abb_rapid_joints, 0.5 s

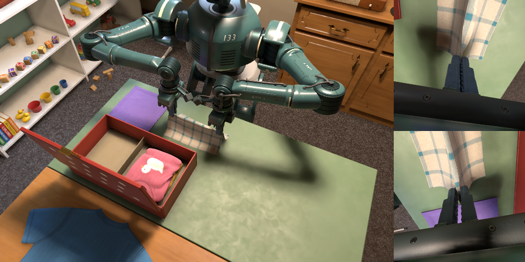R joints 96 31 -90 124 -86 90 8, 340 -75 82, 4 -1 -100, 99 -9 4, 7. L joints 102 41 -97 125 96 -85 -12, 355 121 82, 4 0 -100, -99 10 -4, 2. Torso joints 286. Base. Camera 996 314 946, -56 -25 -79, -39 92 -1
T_ROB_R: MoveAbsJ [96.2,31.4,-90.2,123.8,-86.3,90.1,7.6], vmax, fine, tool0;
T_ROB_R: g_MoveTo 7.2;
T_ROB_L: MoveAbsJ [102.5,40.9,-97.4,125.1,95.8,-84.9,-12.0], vmax, fine, tool0;
T_ROB_L: g_MoveTo 2.3;
Set_torso [285.7];
Set_base [0.0,0.0,0.0];

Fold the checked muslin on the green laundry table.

T_ROB_R: MoveAbsJ [100.0,31.5,-87.4,119.8,-84.7,93.0,3.7], vmax, fine, tool0;
T_ROB_R: g_MoveTo 6.6;
T_ROB_L: MoveAbsJ [107.0,39.8,-95.8,120.5,98.0,-86.5,-15.4], vmax, fine, tool0;
T_ROB_L: g_MoveTo 1.4;
Set_torso [283.8];
